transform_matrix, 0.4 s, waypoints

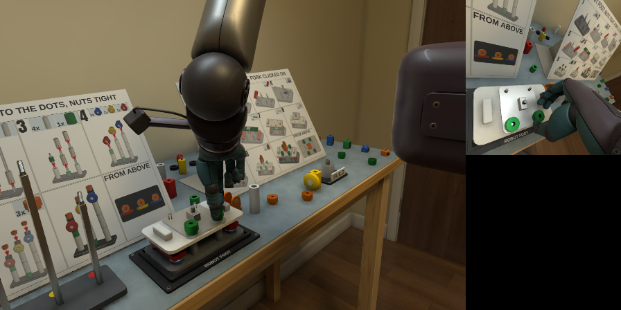R 434 101 84, 0 0 -100, 76 -65 0, 29, tips 15 25 124, 24 69 125, 7 69 125, -10 41 66, -22 40 59. Base. Camera 54 396 329, 71 -63 -31, -68 -73 -6
matrix: 0.648 0.762 0.003 0.434 0.762 -0.648 0.002 0.101 0.004 0.001 -1.000 0.084; gripper: 0.029; thumb: 0.015 0.025 0.124; index: 0.024 0.069 0.125; middle: 0.007 0.069 0.125; ring: -0.010 0.041 0.066; little: -0.022 0.040 0.059
base: 0.000 0.000 0.000

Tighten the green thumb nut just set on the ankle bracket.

matrix: -0.364 0.932 -0.001 0.431 0.932 0.364 0.001 0.103 0.001 0.000 -1.000 0.084; thumb: 0.015 0.024 0.124; index: 0.023 0.069 0.125; ring: -0.010 0.040 0.065; little: -0.021 0.039 0.060
